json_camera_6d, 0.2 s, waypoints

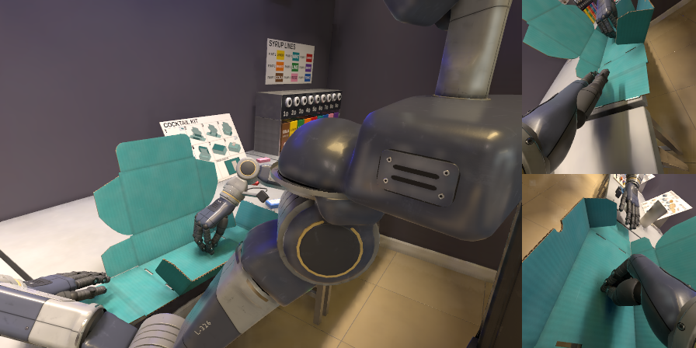R -136 203 881, -12 96 24, -75 7 -66, 0, tips 13 50 121, 21 47 124, 4 49 124, -13 51 122, -28 53 109. L -369 288 630, 3 87 49, -32 47 -82, 30, tips 55 -104 74, 27 -144 96, 4 -154 102, -17 -145 97, -40 -123 85. Base. Camera 1368, 4 -95 -31
{"right": {"position": [-0.136, 0.203, 0.881], "rotation": [0.654, 0.262, -0.710, -0.746, 0.071, -0.662], "gripper": 0.000, "thumb": [0.013, 0.050, 0.121], "index": [0.021, 0.047, 0.124], "middle": [0.004, 0.049, 0.124], "ring": [-0.013, 0.051, 0.122], "little": [-0.028, 0.053, 0.109]}, "left": {"position": [-0.369, 0.288, 0.630], "rotation": [0.948, 0.133, -0.289, -0.317, 0.471, -0.823], "gripper": 0.030, "thumb": [0.055, -0.104, 0.074], "index": [0.027, -0.144, 0.096], "middle": [0.004, -0.154, 0.102], "ring": [-0.017, -0.145, 0.097], "little": [-0.040, -0.123, 0.085]}, "base": [0.000, 0.000, 0.000]}

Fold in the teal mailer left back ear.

{"right": {"position": [-0.134, 0.217, 0.887], "rotation": [0.656, 0.257, -0.710, -0.747, 0.086, -0.659], "gripper": 0.000, "thumb": [0.019, 0.075, 0.106], "index": [0.019, 0.032, 0.116], "middle": [0.005, 0.041, 0.120], "ring": [-0.013, 0.052, 0.122], "little": [-0.027, 0.053, 0.109]}, "left": {"position": [-0.399, 0.277, 0.652], "rotation": [0.948, 0.141, -0.286, -0.319, 0.398, -0.860], "gripper": 0.030, "thumb": [0.056, -0.104, 0.074], "index": [0.027, -0.143, 0.097], "middle": [0.005, -0.153, 0.101], "ring": [-0.017, -0.145, 0.098], "little": [-0.040, -0.123, 0.085]}, "base": [0.000, 0.000, 0.000]}
